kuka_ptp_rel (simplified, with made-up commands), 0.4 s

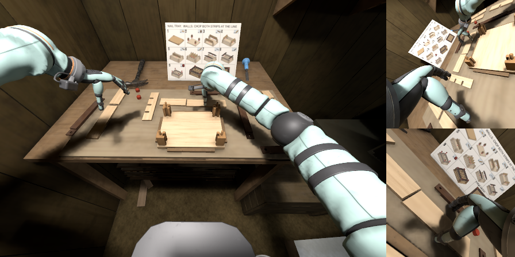R joints 80 22 -50 59 62 -86 74, 688 -50 47, 1 0 -100, 100 -1 1, 66, tips 13 0 104, 20 79 105, 5 79 105. L joints 78 88 -55 112 113 -70 36, 511 269 181, 0 0 -100, -87 50 0, 81, tips 13 11 103, 20 -89 104, 6 -89 105. Torso joints 225. Base. Head 1 42. Camera 153 3 463, 63 1 -77, 1 -100 0

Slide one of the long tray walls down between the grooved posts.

R: PTP_REL {A1 -1.41, A2 -0.81, A3 -0.61, A4 -1.43, A5 -1.58, A6 1.99, A7 -0.27}
R: GRIP(66.4)
L: PTP_REL {A1 -0.04, A2 0.07, A3 0.02, A4 0.02, A5 0.03, A6 0.05, A7 -0.06}
